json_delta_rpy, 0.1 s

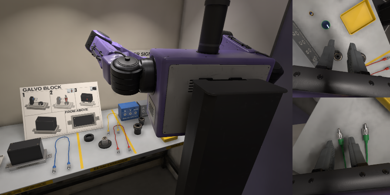R 418 -176 46, -17 10 -98, 48 88 0, 32. L 490 42 209, -17 -27 -95, -89 45 3, 30. Base. Camera -433 288 627, 89 -19 -41, -19 -98 5

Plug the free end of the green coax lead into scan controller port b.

{"right": {"position": {"x": -0.1, "y": 0.4, "z": -4.4}}}
